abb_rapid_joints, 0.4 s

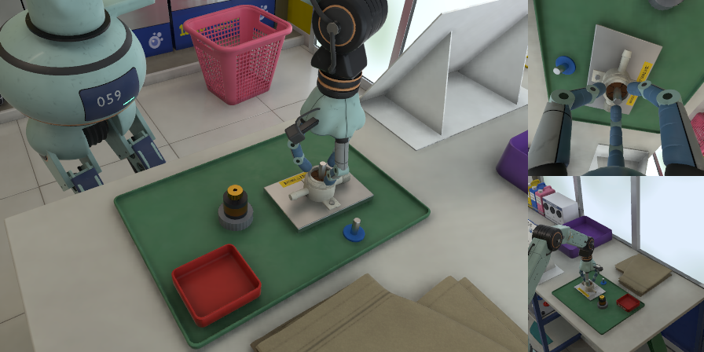R joints -5 43 78 -1 50 -141, 573 52 73, -1 0 -100, -84 55 1, 35, tips 0 -25 147, 23 13 147, -22 13 147. Torso joints 254. Camera 822 -419 531, -46 58 -68, 77 64 3
MoveAbsJ [-4.9,43.2,77.9,-1.0,50.4,-141.3], vmax, fine, tool0;
g_MoveTo 35.4;
Set_thumb [0.0,-24.9,147.0];
Set_index [22.7,13.4,146.8];
Set_middle [-22.4,13.1,147.0];
Set_torso [254.1];

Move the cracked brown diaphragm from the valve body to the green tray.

MoveAbsJ [-5.0,43.2,78.1,-1.0,50.2,-141.3], vmax, fine, tool0;
g_MoveTo 21.9;
Set_thumb [0.0,-17.4,146.9];
Set_index [17.0,9.7,146.7];
Set_middle [-15.8,8.9,146.8];
